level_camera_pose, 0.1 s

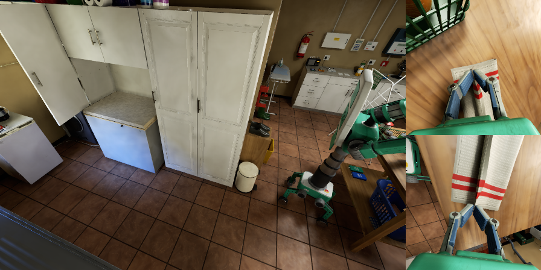R 1679 1061 740, 25 97 -3, 74 -21 -64, 3. L 1951 1061 1061, 41 90 -13, 69 -40 -60, 3. Base. Camera 2028, 1 63 78, 100 -2 0
R920765435525597497574479436003 L988765515541590487569460440003 B500500500

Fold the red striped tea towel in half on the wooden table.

R920765433525597497574479436000 L988765514541590487569460440001 B496503500
